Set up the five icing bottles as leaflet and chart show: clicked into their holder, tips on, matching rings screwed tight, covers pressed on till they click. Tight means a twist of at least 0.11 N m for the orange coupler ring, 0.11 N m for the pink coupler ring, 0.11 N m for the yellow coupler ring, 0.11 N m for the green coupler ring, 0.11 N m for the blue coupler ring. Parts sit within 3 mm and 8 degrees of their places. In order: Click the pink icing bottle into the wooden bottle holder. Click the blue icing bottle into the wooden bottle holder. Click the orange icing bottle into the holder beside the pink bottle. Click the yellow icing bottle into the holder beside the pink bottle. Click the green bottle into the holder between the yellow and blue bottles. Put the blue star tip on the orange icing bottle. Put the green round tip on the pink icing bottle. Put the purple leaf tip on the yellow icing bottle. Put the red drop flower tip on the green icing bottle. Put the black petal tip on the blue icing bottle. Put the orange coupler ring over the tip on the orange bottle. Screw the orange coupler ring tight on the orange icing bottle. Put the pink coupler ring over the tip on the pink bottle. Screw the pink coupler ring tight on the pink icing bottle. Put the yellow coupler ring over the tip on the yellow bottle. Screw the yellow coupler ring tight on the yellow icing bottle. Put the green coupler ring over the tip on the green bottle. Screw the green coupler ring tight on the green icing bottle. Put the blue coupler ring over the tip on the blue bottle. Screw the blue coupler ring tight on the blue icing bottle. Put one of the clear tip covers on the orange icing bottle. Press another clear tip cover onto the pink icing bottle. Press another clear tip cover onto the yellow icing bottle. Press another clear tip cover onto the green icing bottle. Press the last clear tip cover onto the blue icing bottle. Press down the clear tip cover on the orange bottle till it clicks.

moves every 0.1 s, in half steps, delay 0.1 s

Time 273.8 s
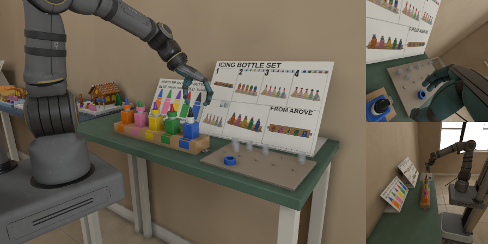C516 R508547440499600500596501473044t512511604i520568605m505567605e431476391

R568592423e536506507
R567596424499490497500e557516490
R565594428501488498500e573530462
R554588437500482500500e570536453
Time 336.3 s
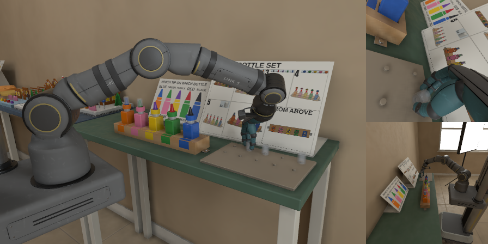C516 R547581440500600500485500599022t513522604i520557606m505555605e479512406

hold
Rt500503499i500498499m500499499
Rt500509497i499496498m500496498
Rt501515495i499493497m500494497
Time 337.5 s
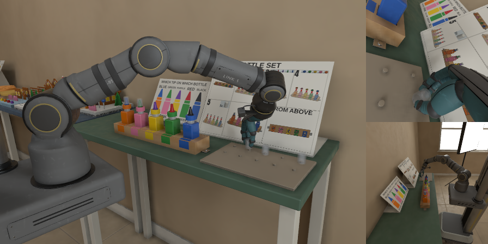C516 R546579440501600500485500599014t513526604i520553605m506551604e478510406

R423414540502488501500
R414414544501488503500e431420517
R410416546499486502500
R410418546499486502500
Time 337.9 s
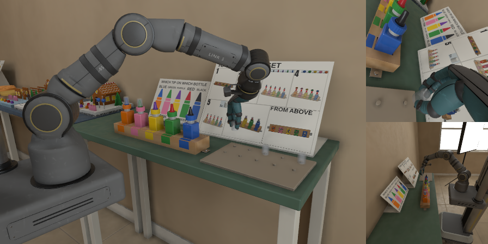C516 R534564446501600500479500598014t513526604i520553605m506551604e469497408

R409418548500486500500
R407420546499486502500
R402432550499486502500
R395448553501486503500
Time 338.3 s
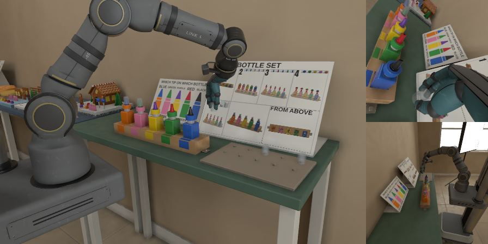C516 R519550454501600500471500596014t513526604i520553605m506551604e456486409

R390470557501486503500
R388486558502486501500
R387496559500486500500
R385500558500486500500
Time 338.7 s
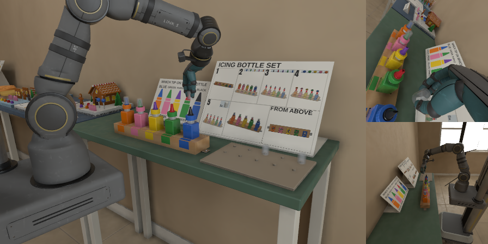C516 R503543462500600500465500594014t513526604i520553605m506551604e444479408

R385502558499486502500
R390508554499488502500
R406512548499490502500
R427514538502492501500
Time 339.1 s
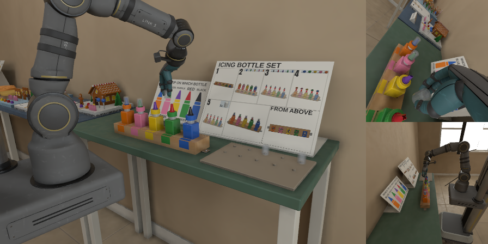C516 R483544473500600500457500590014t513526604i520553605m506551604e434476407

R457510522
R481504511
hold
hold
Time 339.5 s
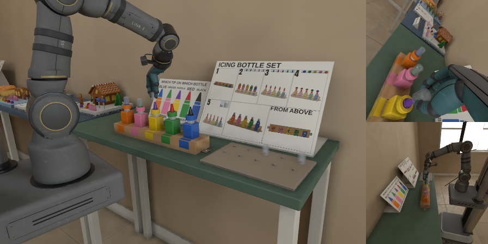C516 R471546479500600500453500588014t513526604i520553605m506551604e431476406

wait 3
R503500499
R504500498i498492497m499494498
hold
hold
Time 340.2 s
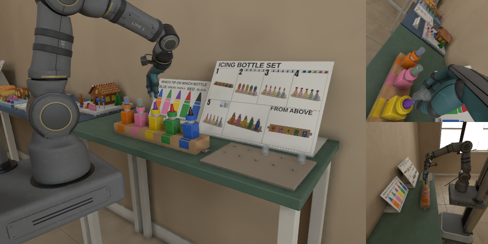C516 R471546479500600501453500588014t513526604i520553605m505551604e431476406

hold
R501510498
R501520498
R501528498
